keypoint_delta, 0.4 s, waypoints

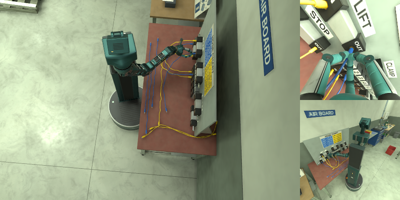R 418 1886 1040, 95 31 -8, 9 -48 -88, 0, tips 0 -11 152, 1 1 148, -10 6 152. Base. Camera 2122, 3 95 30, 100 -3 0

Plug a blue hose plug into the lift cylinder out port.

R512500497501499500500499500t500502499i505503504m503498499
